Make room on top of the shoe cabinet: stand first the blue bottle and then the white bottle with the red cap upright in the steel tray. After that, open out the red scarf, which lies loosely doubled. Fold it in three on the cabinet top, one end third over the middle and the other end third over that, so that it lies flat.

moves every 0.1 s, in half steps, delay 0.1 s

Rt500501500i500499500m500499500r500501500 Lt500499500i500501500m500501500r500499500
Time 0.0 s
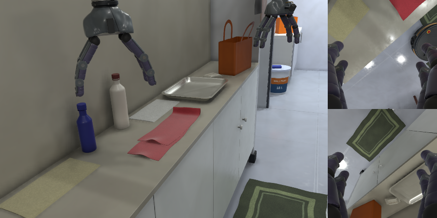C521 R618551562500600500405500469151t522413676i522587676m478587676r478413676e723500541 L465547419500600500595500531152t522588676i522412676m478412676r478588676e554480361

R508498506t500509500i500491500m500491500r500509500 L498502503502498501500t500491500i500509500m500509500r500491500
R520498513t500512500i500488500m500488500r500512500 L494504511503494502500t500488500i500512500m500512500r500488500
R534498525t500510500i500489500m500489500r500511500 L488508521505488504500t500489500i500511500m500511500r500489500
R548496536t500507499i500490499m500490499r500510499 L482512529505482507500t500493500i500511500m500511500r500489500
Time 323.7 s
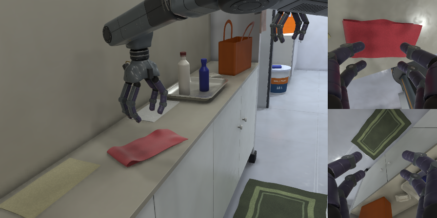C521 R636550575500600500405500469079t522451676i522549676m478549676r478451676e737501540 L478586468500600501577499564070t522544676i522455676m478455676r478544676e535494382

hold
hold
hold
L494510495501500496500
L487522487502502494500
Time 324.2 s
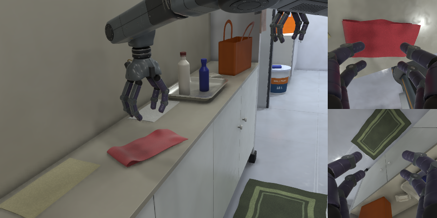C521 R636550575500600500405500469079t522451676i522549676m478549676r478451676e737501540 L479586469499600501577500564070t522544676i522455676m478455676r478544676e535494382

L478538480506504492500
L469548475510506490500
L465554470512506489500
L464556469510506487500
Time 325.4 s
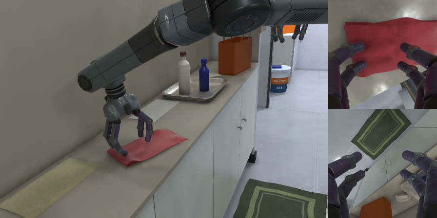C521 R636550575500600500405500469079t522451676i522549676m478549676r478451676e737501540 L466609458516598512579480558070t522544676i522455676m478455676r478544676e531504388

L486500489
L486500489
L487500490
L489500488
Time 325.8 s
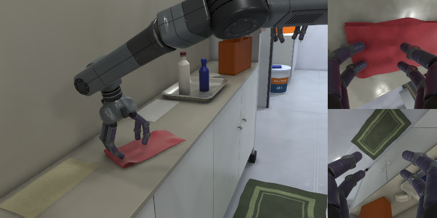C521 R636550575500600500405500469079t522451676i522549676m478549676r478451676e737501540 L463611456515598512579480557070t522544676i522456676m478456676r478544676e531505389

L489498488
L487492490
L491482493
L494472495
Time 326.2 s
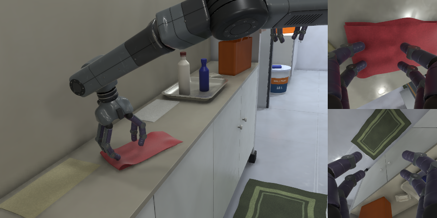C521 R636550575500600500405500469079t522451676i522549676m478549676r478451676e737501540 L460610454515598512579480558070t522544676i522456676m478456676r478544676e531505390

L495470496
L497474498
L498484499
hold
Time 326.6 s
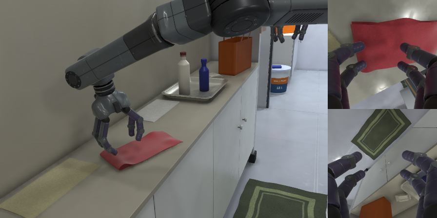C521 R636550575500600500405500469079t522451676i522549676m478549676r478451676e737501540 L459604453515598512580481558070t522544676i522456676m478456676r478544676e531504388

hold
L501488498
L505472497
L511454493
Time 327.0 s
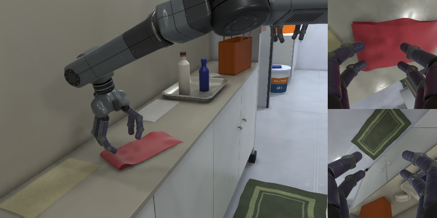C521 R636550575500600500405500469079t522451676i522549676m478549676r478451676e737501540 L459603453515598512579481557070t522544676i522456676m478456676r478544676e532503388

L516440490e515474471
L526430483e520468462
L537428473497500500500
L550434460496500505500
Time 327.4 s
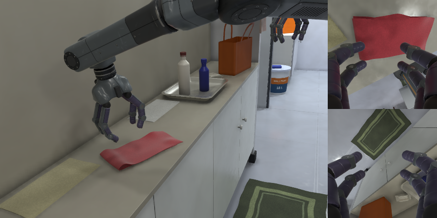C521 R636550575500600500405500469079t522451676i522549676m478549676r478451676e737501540 L462591450515598512580481558070t522544676i522456676m478456676r478544676e535497382

L563442450496500505500
L570448443496500505500
L571452439495500503500
L570454441495500503500
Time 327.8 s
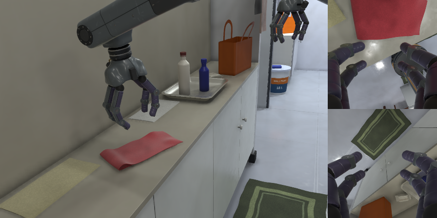C521 R636550575500600500405500469079t522451676i522549676m478549676r478451676e737501540 L475578440510599509580487558070t522544676i522456676m478456676r478544676e546483368

L570452441495500503500
L572452442495500503500
L572454442495500503500e583466453
L569454442495500503500e586478453
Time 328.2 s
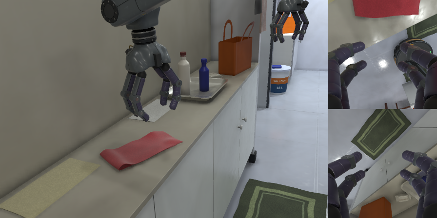C521 R636550575500600500405500469079t522451676i522549676m478549676r478451676e737501540 L488569428506600506581492559070t522544676i522456676m478456676r478544676e563471357

L564456446495500503500e581506447
L548468459496500502500e555548444
L531480474497500500500e524582450
L521488481e511596457
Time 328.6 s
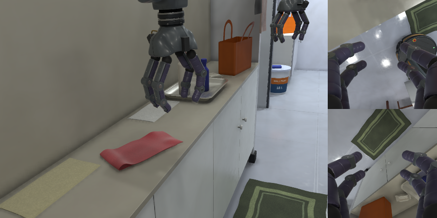C521 R636550575500600500405500469079t522451676i522549676m478549676r478451676e737501540 L503558415501600503581498559070t522544676i522456676m478456676r478544676e581473345

L516488482497500500500e505606465
L518486484e504604472
L518488486497500500500e500592484
L511494493e492556497
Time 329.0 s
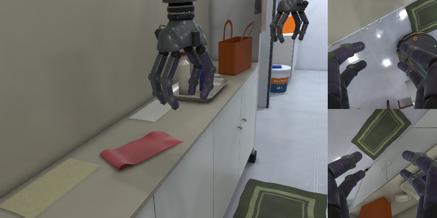C521 R635550575500600500405500469079t522451676i522549676m478549676r478451676e737501540 L508556411500600502581499559070t522544676i522456676m478456676r478544676e584495336

L501498498e490518503
Le492500504
hold
hold
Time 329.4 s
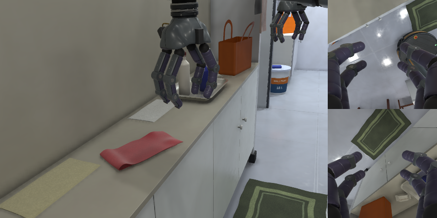C521 R636550575500600500405500469079t522451676i522549676m478549676r478451676e737501540 L509555410500600501581500559070t522544676i522456676m478456676r478544676e583502335

hold
hold
hold
hold
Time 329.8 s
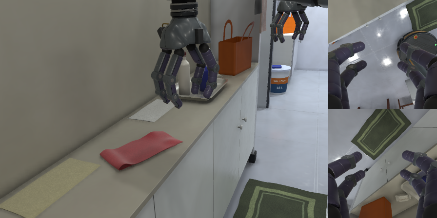C521 R636550575500600500405500469079t522451676i522549676m478549676r478451676e737501540 L509555410500600501581500559070t522544676i522456676m478456676r478544676e583502335

hold
hold
hold
hold
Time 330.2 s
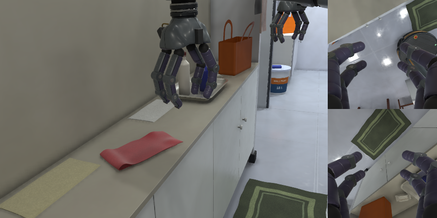C521 R636550575500600500405500469079t522451676i522549676m478549676r478451676e737501540 L509555410500600501581500559070t522544676i522456676m478456676r478544676e583502335

hold
hold
hold
hold
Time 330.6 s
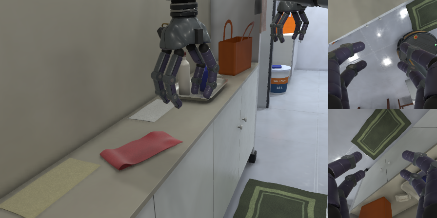C521 R636550575500600500405500469079t522451676i522549676m478549676r478451676e737501540 L509555410500600501581500559070t522544676i522456676m478456676r478544676e583502335

done
